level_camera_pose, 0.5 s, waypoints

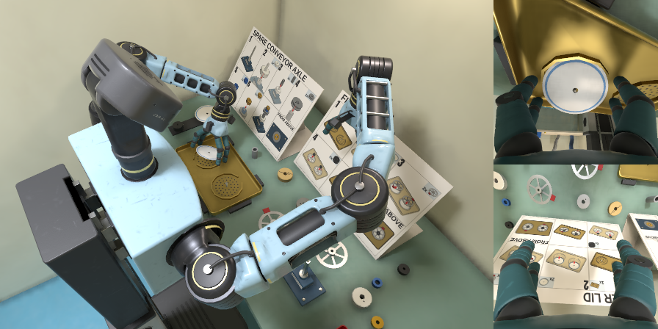R 270 685 622, 0 100 0, -58 0 82, 112, tips 19 -66 131, 19 66 131, -19 66 131, -19 -66 131. L -131 934 803, -30 89 -35, 76 0 -65, 106, tips 19 61 131, 19 -61 131, -19 -60 131, -19 61 131. Base. Camera 967, 0 78 62, 100 0 0
R567671406500600500442500582112t500500500i500500500m500500500r500500500 L467733451470589465576500435106t500500500i500500500m500500500r500500500 B500500500

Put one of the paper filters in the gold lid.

R568671406500600500442500582112 L467734451470589465576500435083t500487500i500511500m500512500r500489500
